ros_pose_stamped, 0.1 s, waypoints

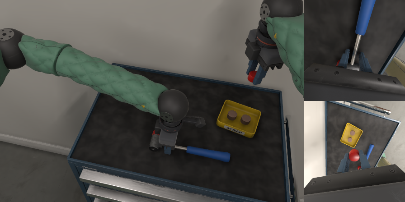R 803 -449 252, 0 1 -100, -82 -57 0, 29. L 637 -265 17, 0 0 -100, -99 -14 0, 30. Camera 177 -386 817, 59 23 -77, 36 -93 0
right_pose: {position: {x: 0.8031, y: -0.4492, z: 0.2518}, orientation: {x: -0.886, y: 0.463, z: 0.002, w: 0.003}}
right_gripper: {position: 0.0293}
left_pose: {position: {x: 0.6369, y: -0.2655, z: 0.0170}, orientation: {x: 0.754, y: -0.657, z: 0.001, w: 0.000}}
left_gripper: {position: 0.0303}

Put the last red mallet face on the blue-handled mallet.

right_pose: {position: {x: 0.8029, y: -0.4478, z: 0.2523}, orientation: {x: -0.886, y: 0.463, z: 0.002, w: 0.003}}
right_gripper: {position: 0.0003}
left_pose: {position: {x: 0.6374, y: -0.2654, z: 0.0149}, orientation: {x: 0.754, y: -0.656, z: 0.002, w: 0.005}}
left_gripper: {position: 0.0003}
